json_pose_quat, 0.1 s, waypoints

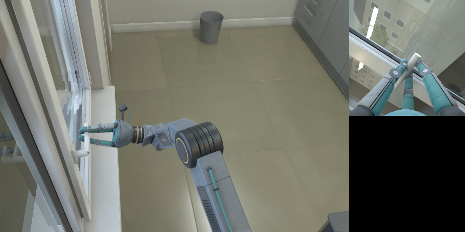R 464 -529 1173, 97 -1 25, 25 0 -97, 16, tips 0 -4 152, 12 17 155, -16 16 156. Camera 327 188 1989, -14 -67 -73, -99 15 5
{"arm": {"position": [0.464, -0.529, 1.173], "rotation": [0.557, -0.432, 0.436, -0.559], "gripper": 0.016, "thumb": [0.000, -0.004, 0.152], "index": [0.012, 0.017, 0.155], "middle": [-0.016, 0.016, 0.156]}}

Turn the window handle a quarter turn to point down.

{"arm": {"position": [0.472, -0.527, 1.174], "rotation": [0.559, -0.434, 0.437, -0.555], "gripper": 0.050, "thumb": [0.000, 0.054, 0.100], "index": [-0.001, -0.019, 0.143], "middle": [0.001, -0.028, 0.139]}}
